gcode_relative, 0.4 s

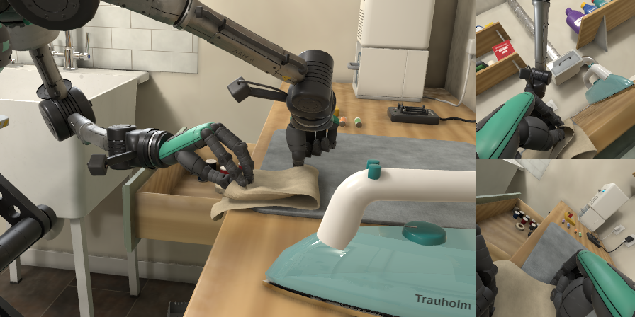R 595 114 191, 1 21 -98, 3 98 21, 0, tips 21 44 81, 17 52 123, 6 44 74, -10 40 67, -22 39 60. L 512 -4 206, 82 -26 -52, -49 15 -86, 0, tips 15 -38 125, 22 -50 126, 3 -50 127, -12 -47 121, -27 -49 110. Camera 607 -720 471, -13 94 -31, 99 15 3

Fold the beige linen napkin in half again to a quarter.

T1 G91 G1 X0.4 Y-1.0 Z-0.6
T1 M100 (index) 2.0 -2.2 1.3
